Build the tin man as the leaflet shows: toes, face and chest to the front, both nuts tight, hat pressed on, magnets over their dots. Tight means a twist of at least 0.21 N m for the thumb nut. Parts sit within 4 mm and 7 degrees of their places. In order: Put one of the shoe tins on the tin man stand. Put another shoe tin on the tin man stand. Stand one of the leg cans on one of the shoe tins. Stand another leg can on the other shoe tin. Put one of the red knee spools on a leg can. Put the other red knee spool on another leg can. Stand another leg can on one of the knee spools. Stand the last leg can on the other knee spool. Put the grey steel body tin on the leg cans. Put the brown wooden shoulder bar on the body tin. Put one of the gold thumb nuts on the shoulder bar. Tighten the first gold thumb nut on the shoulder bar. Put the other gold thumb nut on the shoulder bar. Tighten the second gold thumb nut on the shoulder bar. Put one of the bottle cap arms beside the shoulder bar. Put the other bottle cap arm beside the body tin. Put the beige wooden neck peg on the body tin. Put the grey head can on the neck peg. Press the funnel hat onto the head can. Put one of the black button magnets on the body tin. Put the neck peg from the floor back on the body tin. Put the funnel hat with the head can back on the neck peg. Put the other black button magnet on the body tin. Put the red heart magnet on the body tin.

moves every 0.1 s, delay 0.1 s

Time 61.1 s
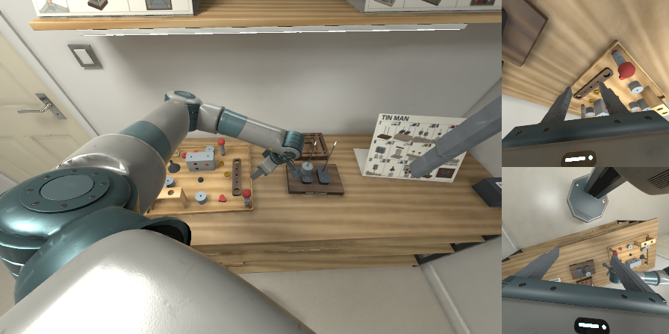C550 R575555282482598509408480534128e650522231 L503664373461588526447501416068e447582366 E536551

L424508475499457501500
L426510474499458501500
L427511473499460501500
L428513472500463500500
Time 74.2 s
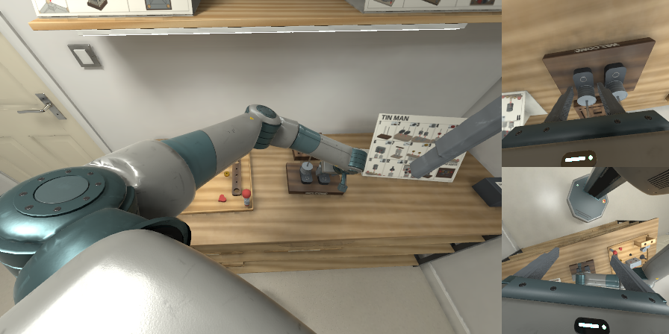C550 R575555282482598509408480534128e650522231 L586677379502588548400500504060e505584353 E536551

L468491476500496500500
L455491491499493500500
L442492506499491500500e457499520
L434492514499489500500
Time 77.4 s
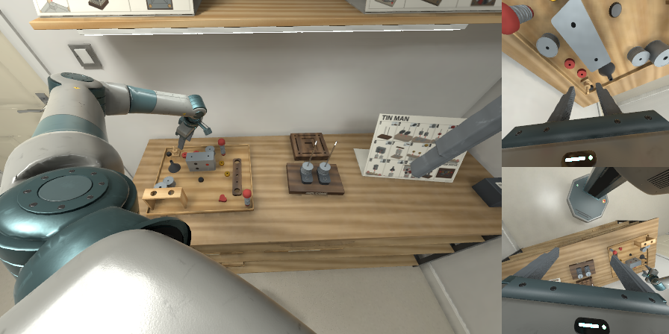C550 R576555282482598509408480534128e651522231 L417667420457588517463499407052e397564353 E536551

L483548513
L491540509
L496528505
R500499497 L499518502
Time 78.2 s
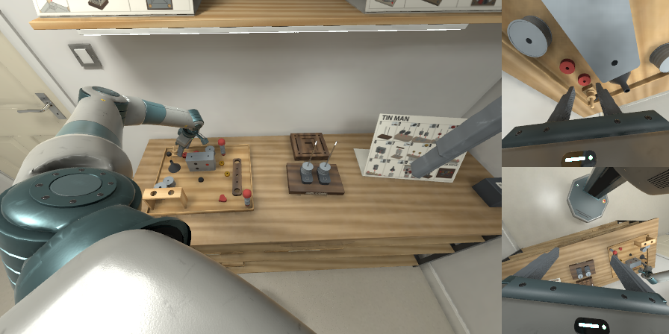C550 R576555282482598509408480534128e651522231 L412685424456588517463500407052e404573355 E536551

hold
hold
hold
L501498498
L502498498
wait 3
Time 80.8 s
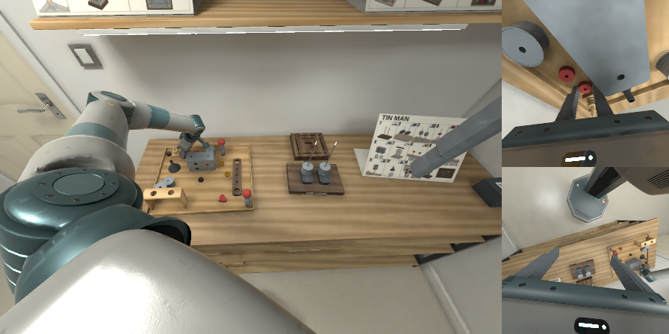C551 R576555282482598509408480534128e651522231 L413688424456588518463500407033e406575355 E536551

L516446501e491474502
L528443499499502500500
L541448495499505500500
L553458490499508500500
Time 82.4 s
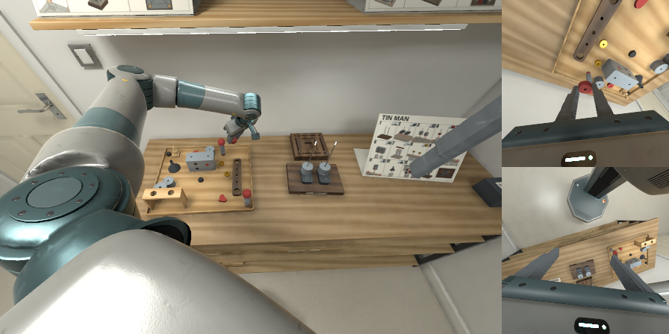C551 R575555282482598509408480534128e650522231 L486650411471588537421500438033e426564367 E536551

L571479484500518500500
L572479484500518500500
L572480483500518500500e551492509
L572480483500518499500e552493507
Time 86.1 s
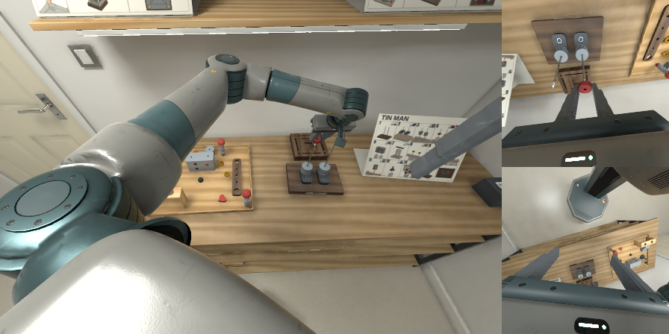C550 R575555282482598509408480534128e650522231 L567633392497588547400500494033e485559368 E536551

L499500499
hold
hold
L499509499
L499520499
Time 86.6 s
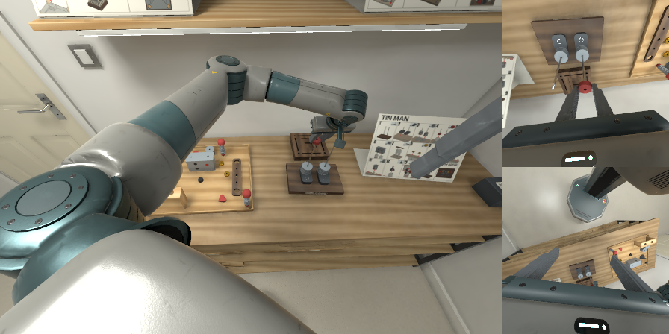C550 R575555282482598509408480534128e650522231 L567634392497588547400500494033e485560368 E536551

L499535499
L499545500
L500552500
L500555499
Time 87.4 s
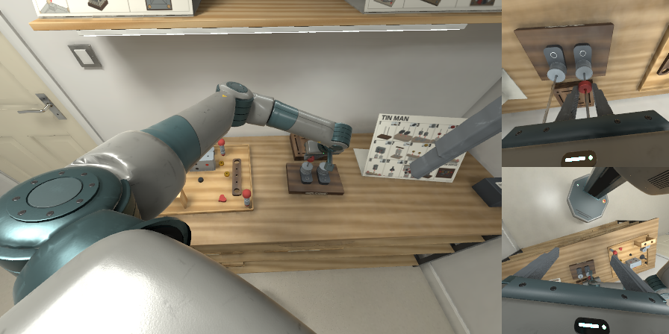C550 R575555282482598509408480534128e650522231 L567664392497588547400500494033e488576363 E536551

L499524499
L499516499500501499500
L499509499
hold
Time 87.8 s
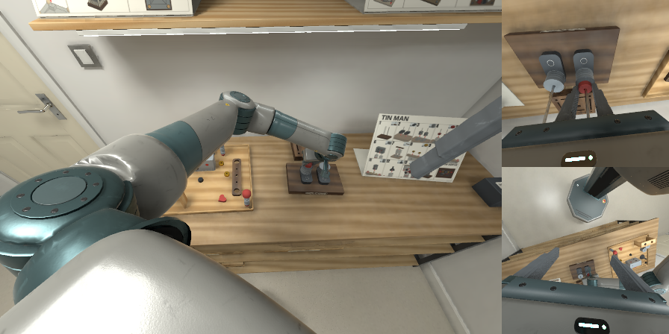C550 R575555282482598509408480534128e650522231 L567671392498588547400500495033e489580362 E536551

hold
hold
L499499499500500500514
L499499499500500500511
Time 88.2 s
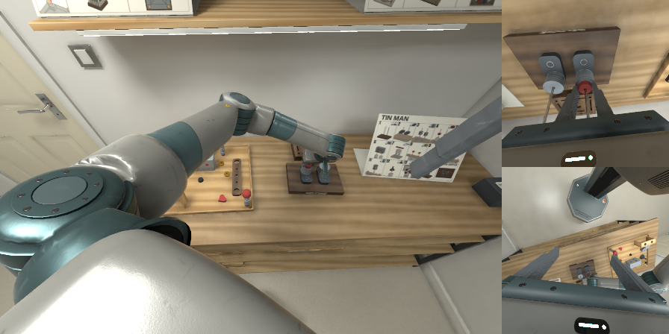C550 R575555282482598509408480534128e650522231 L567671392498588547400500495046e489581362 E536551

hold
hold
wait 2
L498498488
L495496477
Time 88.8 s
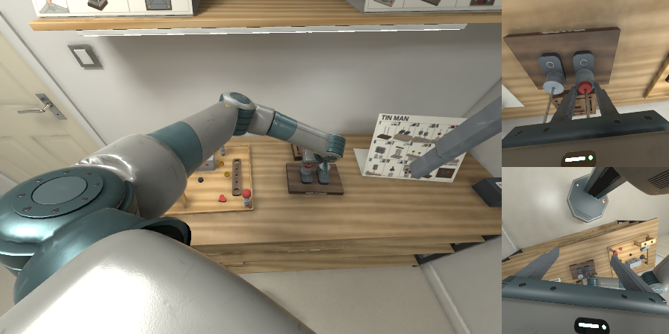C550 R575555282482598509408480534128e650522231 L567671392498588547400500495044e489581361 E536551

L488494470500498500500
L479493472500495500508
L463492484500488500500
L449492498500481500500
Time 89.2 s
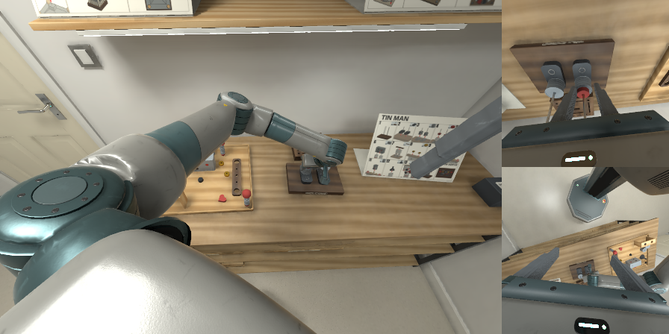C550 R575555282482598509408480534128e650522231 L563670383497588547400500492052e485580363 E536551

L436491511500474500500
L428490517500470500500
L425490520500468501500
L424489520500466501500
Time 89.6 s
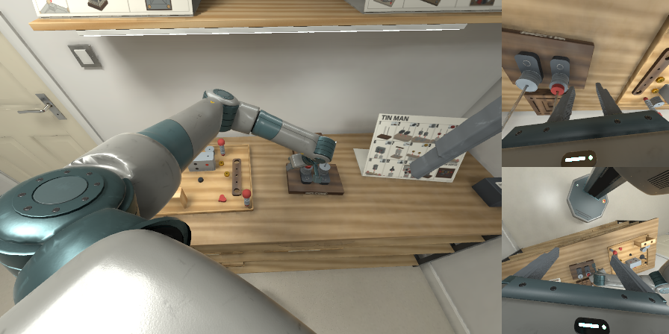C550 R575555282482598509408480534128e650522231 L544667386484588545406501465052e472580366 E536551

L424490520500465501500
L424490519500464500500
L424490520500464500500
L424490520500465500500
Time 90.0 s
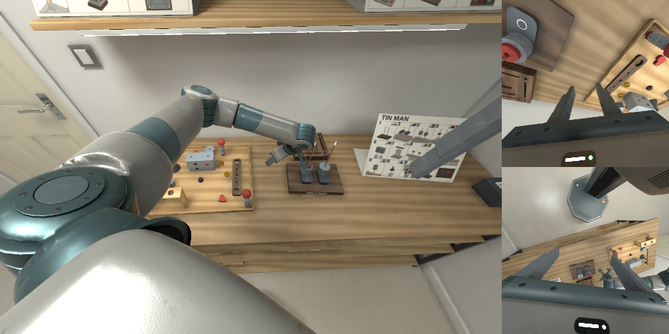C550 R575555282482598509408480534128e650522231 L520664393468588535426501432052e457578368 E536551

L424491520500466501500
L425491520500467501500
L426492521500469501500
L427491521500471500500
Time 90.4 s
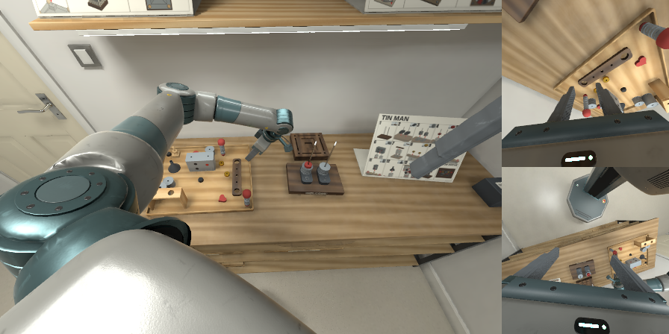C551 R575555282482598509408480534128e650522231 L496662400458588521457500410052e442576368 E536551

L427492521500473500500
L427492521500475500500
L428493522500478500500
L429492523500480500500
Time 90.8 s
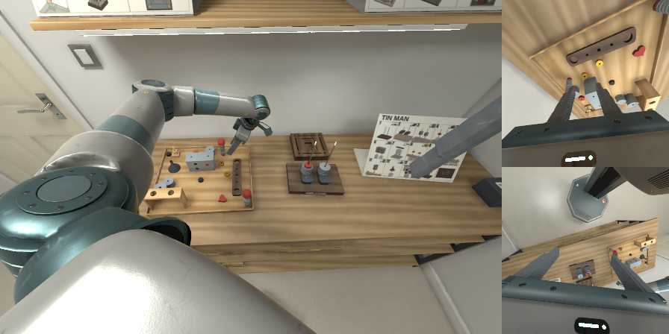C551 R575555282482598509408480534128e650522231 L472660407453588507486500401052e429573365 E536551

L429492524500482500500
L429493524500484501500
L430497525501487501500
L433503525501490501500
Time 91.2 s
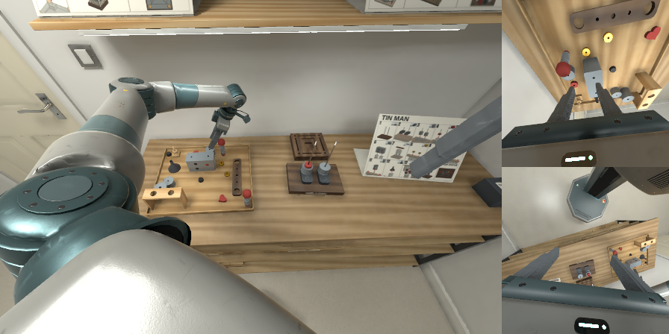C551 R575555282482598509408480534128e650522231 L449658415453588497506499400052e419570363 E536551

L440515523501493500500
L450529520
L465546516501498500500
L478556513
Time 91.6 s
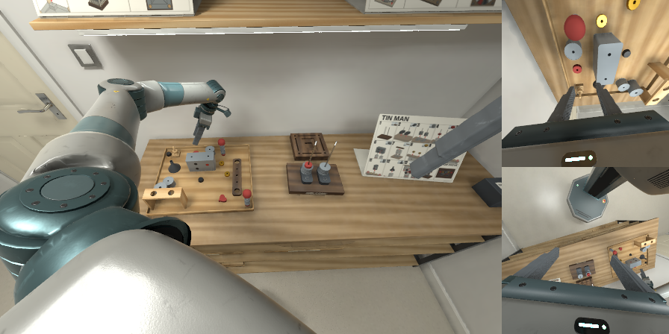C550 R575555282482598509408480534128e651522231 L430664423454588493514499401052e417573362 E536551

L489555509
L496546505
L499532502
L501521501
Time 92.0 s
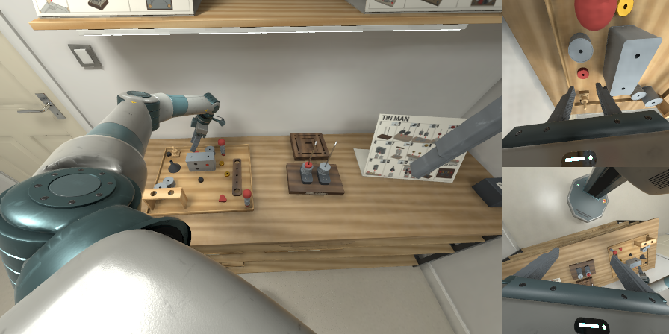C551 R575555282482598509408480534128e650522231 L426681426454588492515499401052e425582361 E536551

L500511500
hold
hold
L501499498500500500500
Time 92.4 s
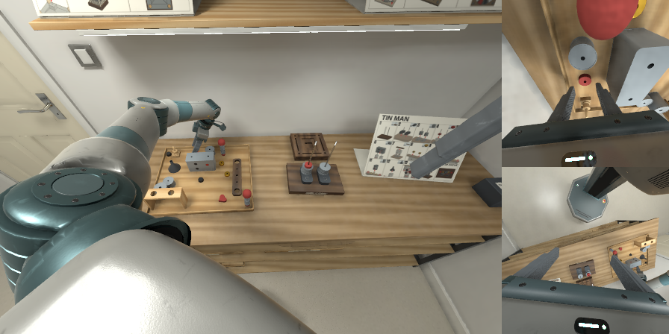C551 R575555282482598509408480534128e650522231 L426685427453588493515500401052e427584361 E536551

hold
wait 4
L502498498
hold
hold
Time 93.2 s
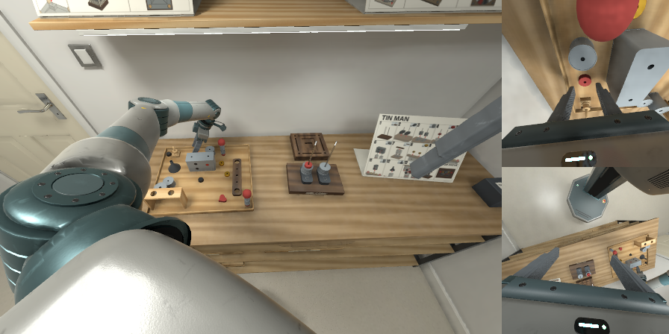C551 R575555282482598509408480534128e650522231 L426685426453588493515500401052e427584361 E536551

hold
hold
L500506498
L499513497
L499517497
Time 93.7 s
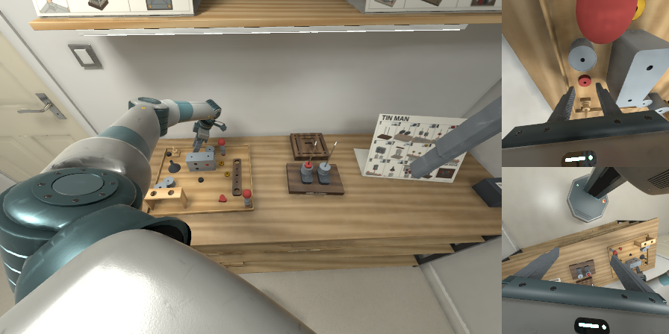C551 R575555282482598509408480534128e650522231 L426686426453588493515500401052e429585361 E536551

L499514498
L499508499
L500503499
L500500498
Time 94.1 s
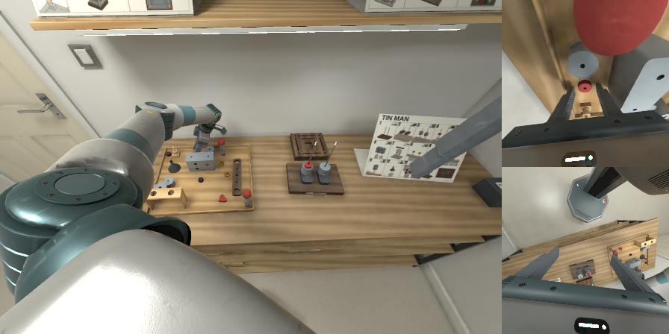C551 R575555282482598509408480534128e650522231 L426691426453588493515500401052e431588361 E536551

hold
L500498498500500500472
hold
hold
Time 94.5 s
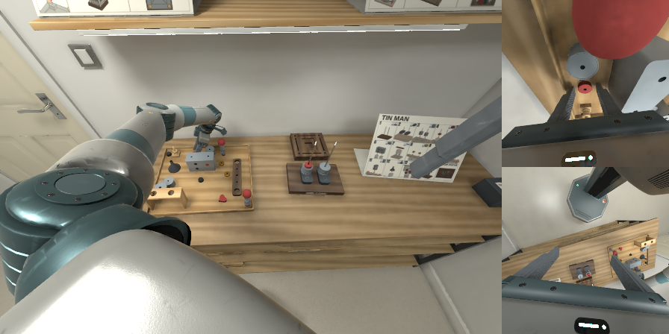C551 R575555282482598509408480534128e650522231 L426691426453588493515500401033e431588361 E536551

hold
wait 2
L501487498500500500490
L503475499
L507457499
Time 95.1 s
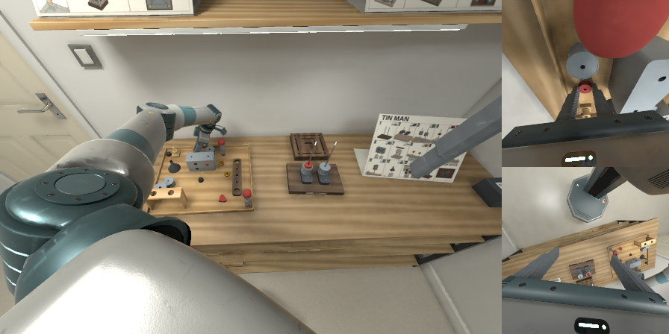C551 R575555282482598509408480534128e650522231 L426690426453588493515500401032e429586361 E536551

L514445497
L525440494500501500500
L537443490
L550452486500502500500
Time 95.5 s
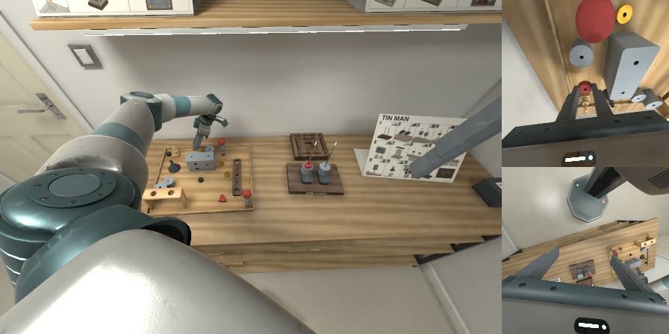C551 R575555282482598509408480534128e651522231 L431673426454588494514500401032e422576362 E536551

L558460484499503501500
L562466482499505501500
L564468482499506500500
L564468482500508500500
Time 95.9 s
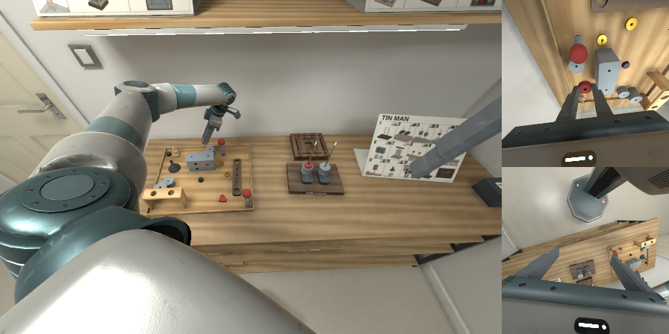C551 R575555282482598509408480534128e650522231 L449661421453588496510500400032e426572365 E536551

L564467482500509500500
L564468483500511500500
L565468483500512500500e537490510
L565469484500514500500
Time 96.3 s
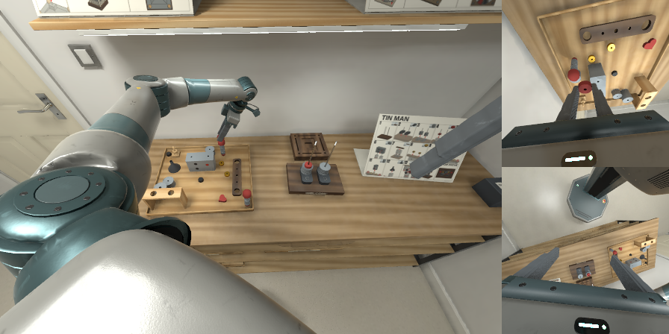C551 R575555282482598509408480534128e650522231 L470651416453588501499501400032e435570368 E536551

L565470484500516500500
L565471484499518500500
L566473484499520500500e545482507
L567474484500522500500e547480506
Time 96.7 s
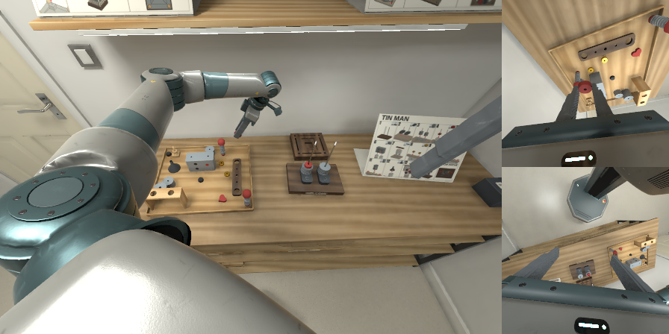C551 R575555282482598509408480534128e650522231 L491642412454588509481500402032e447566370 E536551

L568477484500524500500e547481504
L568478483500526500500
L568480483500528500500
L569481483500530500500
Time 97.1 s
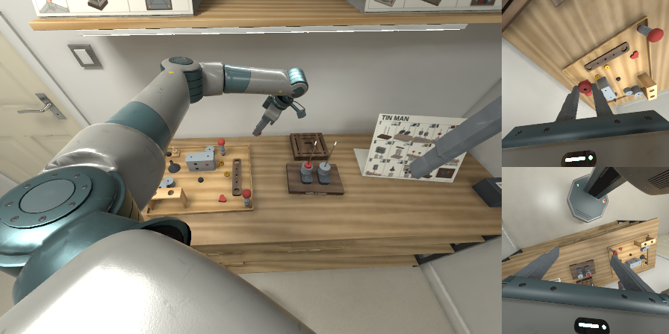C551 R575555282482598509408480534128e650522231 L513634407458588521456500410032e461560371 E536551

L571484483500531500500
L572486483500532499500
L573488482500533499500
L574490482500534499500
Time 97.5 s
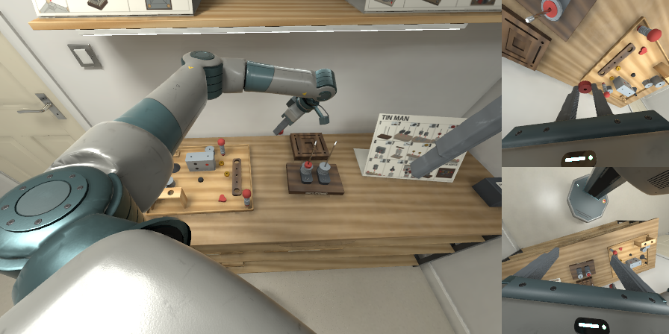C550 R575555282482598509408480534128e650522231 L536629402467588534428500431032e475557370 E536551

L574492480500534499500
L574494479500534500500
L573496479501532499500
L571498480501529499500
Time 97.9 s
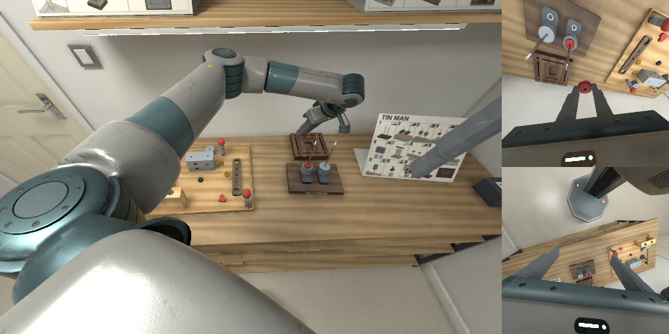C550 R575555282482598509408480534128e650522231 L560627396482588543407499462032e488555367 E536551

L567500482500526499500
L557501487500520499500
L545503492500515499500
L530504497500509499500
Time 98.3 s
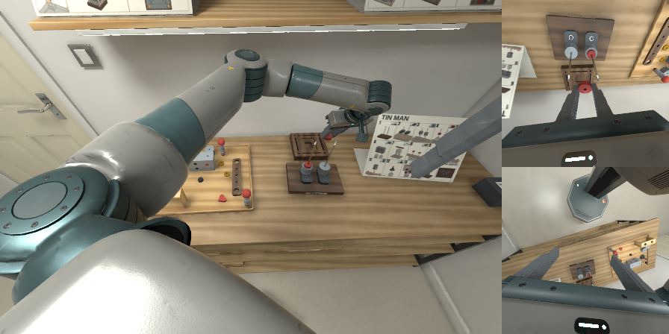C550 R575555282482598509408480534128e650522231 L581627391494588547401500489032e500555362 E536551

L518505500
L508503502
hold
hold
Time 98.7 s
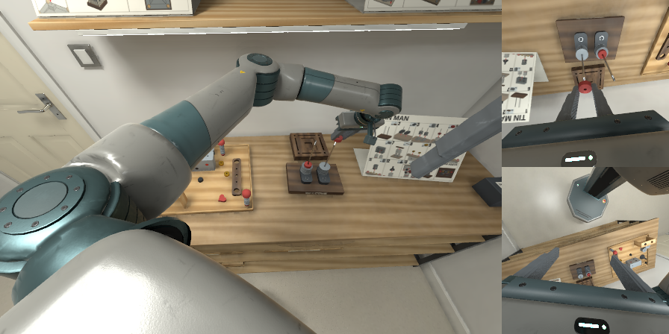C550 R575555282482598509408480534128e650522231 L587629391498588547400500494032e504556360 E536551

L499499499
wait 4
L497499500
hold
hold
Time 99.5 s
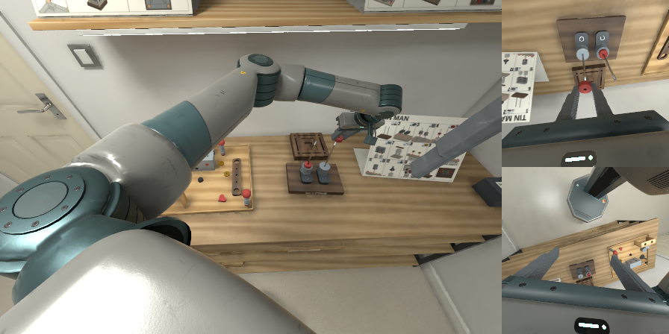C550 R575555282482598509408480534128e650522231 L587629391498588547400500494032e504556360 E536551

L498499500
hold
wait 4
L499504500
L499508501
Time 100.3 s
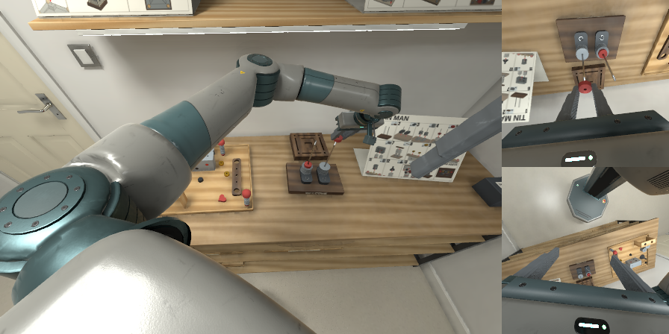C550 R575555282482598509408480534128e650522231 L587629391498588547400500494032e503556361 E536551

L499510501
L498509501
L498506500
hold
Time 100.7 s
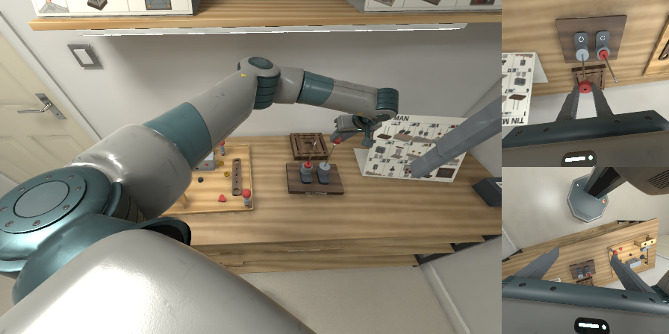C550 R575555282482598509408480534128e650522231 L587633392498588547400500494032e504558360 E536551

hold
hold
L498509499
L498520499
L498536499
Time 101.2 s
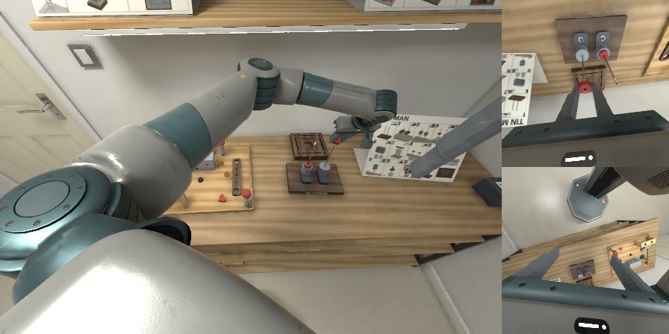C550 R575555282482598509408480534128e650522231 L587634392498588547400500494032e504559360 E536551

L498545499
L498552499501501500500
L499554499
L499554499
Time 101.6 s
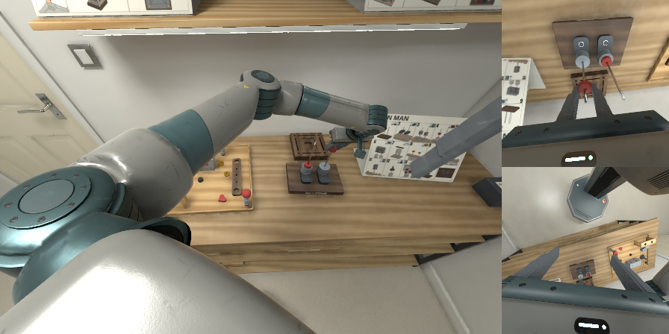C550 R575555282482598509408480534128e650522231 L587649392498588547400500495031e505568358 E536551

L499552500
L499544500
L499536499
L499525499
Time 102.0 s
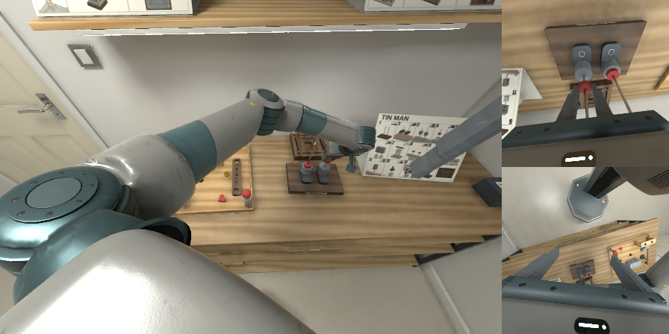C550 R575555282482598509408480534128e650522231 L587665392497588547400500495031e508577354 E536551

L499516499
L499509499
hold
L499500499
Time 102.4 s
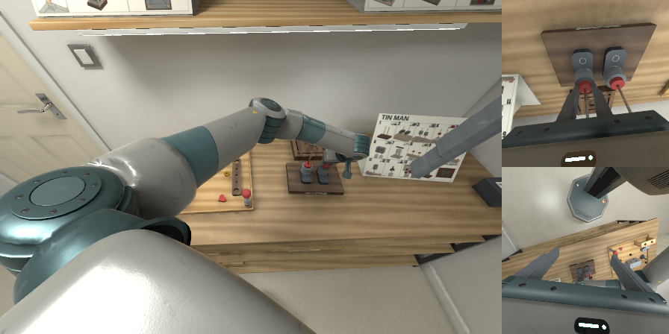C550 R575555282482598509408480534128e650522231 L587671392498588548400500495031e509580352 E536551

hold
hold
L499499499500499500515
L499499500500499500514
hold
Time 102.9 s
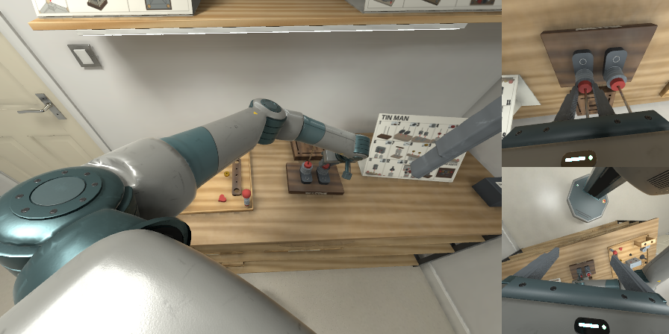C550 R575555282482598509408480534128e650522231 L587671391498588548400500495046e509580352 E536551

L498499500500500500500
L498498499
hold
hold
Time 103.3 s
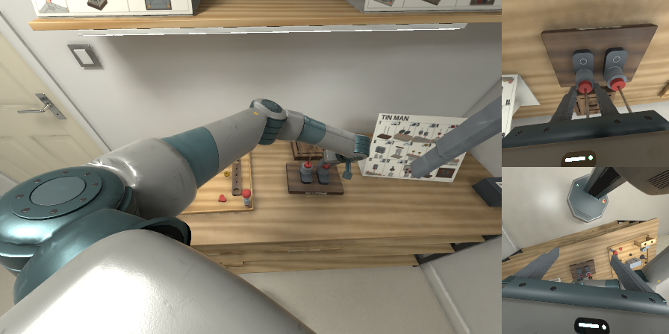C550 R575555282482598509408480534128e650522231 L587671392497588547400500495045e509580352 E536551

hold
L499498489
L499498478
L497496466
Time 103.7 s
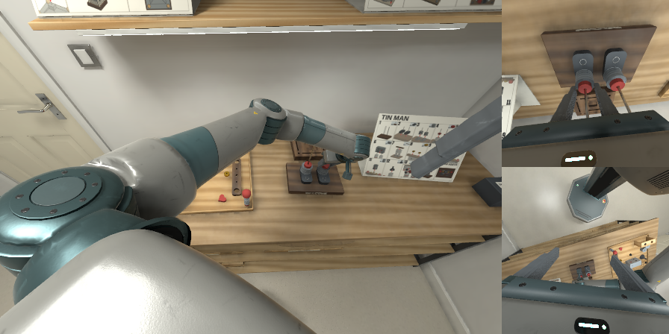C550 R575555282482598509408480534128e650522231 L587671389497588547400500495045e509580352 E536551

L492493461500500500523
L482489467
L471486478500501500500
L457481493e460492523
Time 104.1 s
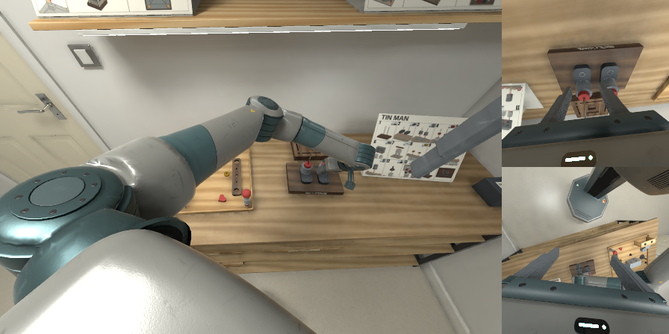C550 R575555282482598509408480534128e649522232 L583668379498588548400500495068e504578355 E536551

L445478504499501500500
L438475511499502500500
L434474514
L433474515500502501500
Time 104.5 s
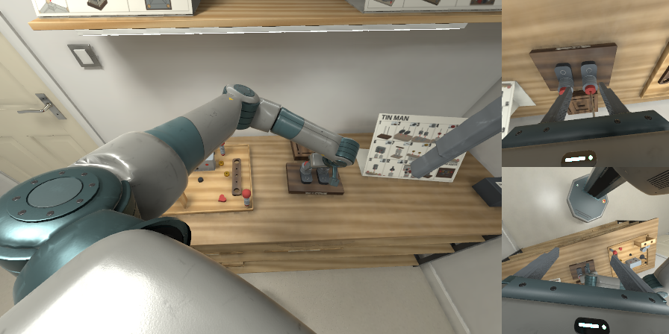C550 R575555282482598509408480534128e650522231 L566661380500588548400501497068e486573364 E536551

L431475515500502501500
L431477516500502501500
L430478516499502501500
L430481516499502501500
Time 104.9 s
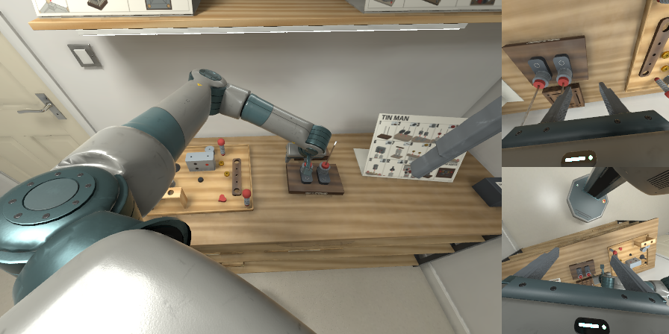C550 R575555282482598509408480534128e650522231 L544654385500588548400500500068e464567370 E536551

L430482516499502500500
L430485516500502500500
L430487515500503500500
L430490515
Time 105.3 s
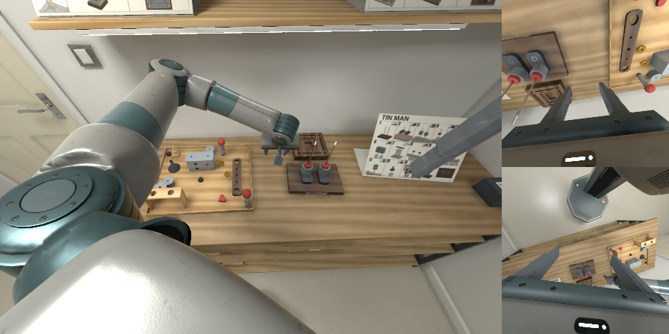C550 R575555282482598509408480534128e650522231 L522649391502588547400501503068e440562370 E536551

L430492515500503501500
L430494516e432486482
L430495516500503501500
L430498516
